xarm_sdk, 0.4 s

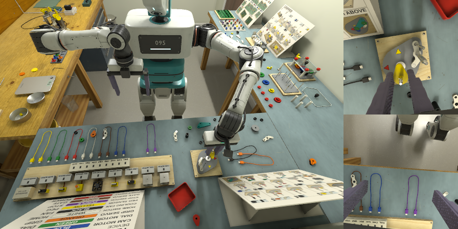R 349 -130 253, 0 0 -100, 0 100 0, 128. L 593 234 109, -1 0 -100, 6 -100 0, 27. Base. Camera 865 25 782, -59 4 -81, 3 100 2
right.set_servo_cartesian([349.4, -129.5, 253.1, 179.9, 0.0, 179.9])
right.set_gripper_position(850)
left.set_servo_cartesian([592.7, 233.9, 108.6, 180.0, 0.3, 3.4])
left.set_gripper_position(182)
base.move(0.0, 0.0, 0.0)

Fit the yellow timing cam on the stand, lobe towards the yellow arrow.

right.set_servo_cartesian([349.9, -129.2, 252.6, 179.9, 0.0, 179.9])
left.set_servo_cartesian([592.6, 234.1, 50.9, 179.9, 0.2, 3.4])
left.set_gripper_position(4)
base.move(0.1, 0.1, 0.0)
